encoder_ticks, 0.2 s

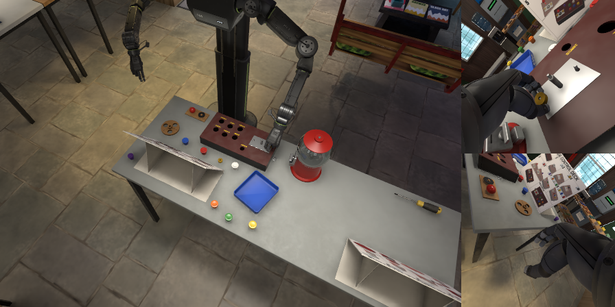R joints -12 63 -12 115 66 -45 -18, 397 -298 952, 0 0 -100, 76 65 0, 50, tips 13 8 104, 20 71 106, 5 71 105, -8 34 56, -18 33 50. L joints 15 73 -52 77 86 -15 -9, 437 507 874, 0 1 -100, -100 7 0, 24, tips 15 -22 104, 20 -58 105, 5 -59 105, -9 -36 47, -18 -35 43. Torso joints 880. Base. Camera 1252 720 2090, -47 -25 -84, -48 88 0
1907,2767,1916,3357,2799,1538,1847,50,13,8,104,20,71,106,5,71,105,-8,34,56,-18,33,50,2216,2880,1454,2922,3025,1882,1940,24,15,-22,104,20,-58,105,5,-59,105,-9,-36,47,-18,-35,43,880,0,0,2048

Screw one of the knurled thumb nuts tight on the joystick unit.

1904,2769,1918,3359,2799,1539,1849,50,13,7,105,20,71,106,5,70,105,-8,34,56,-18,33,50,2090,2856,1610,2987,2561,1820,2477,23,16,-23,104,20,-58,105,5,-58,105,-9,-36,47,-18,-35,42,880,0,0,2048
